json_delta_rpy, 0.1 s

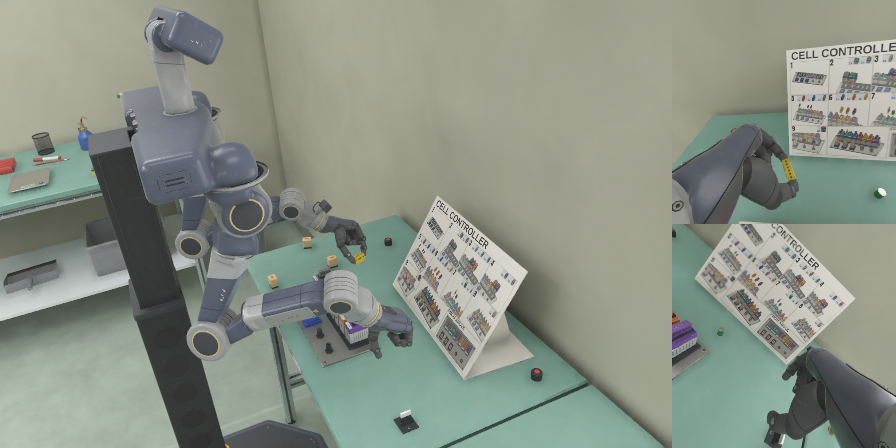R 329 -319 142, 0 0 -100, 100 8 0, 31, tips 15 15 124, 15 79 125, 6 43 74, -10 41 66, -21 39 60. L 416 53 151, 18 -45 -87, -94 -35 -1, 17, tips 15 -24 124, 15 -67 125, 6 -45 62, -10 -43 56, -22 -42 51. Base. Camera -68 -1171 986, 29 82 -49, 92 -38 -9

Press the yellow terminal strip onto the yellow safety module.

{"left": {"position": {"x": -16.0, "y": -16.8, "z": -2.7}, "rotation": {"roll": -0.2, "pitch": 0.4, "yaw": -4.1}, "grip": 0.02}}
